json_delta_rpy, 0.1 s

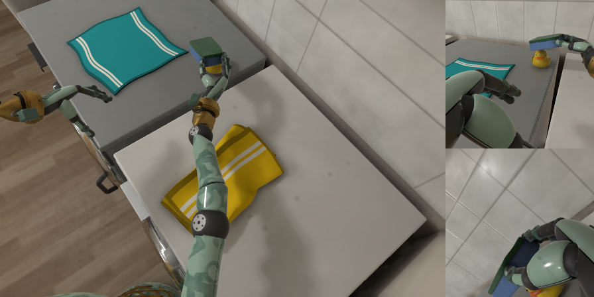R 706 -107 132, 80 60 10, 61 -79 -8, 49, tips 14 36 103, 18 94 102, 3 102 104. L 502 93 141, -4 -68 -73, -100 5 0, 81, tips 13 7 104, 18 -86 105, 3 -86 105. Camera 191 -200 710, 44 2 -90, 15 -99 6

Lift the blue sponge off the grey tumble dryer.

{"right": {"position": {"x": 0.5, "y": -0.6, "z": -6.7}, "grip": 0.57}}
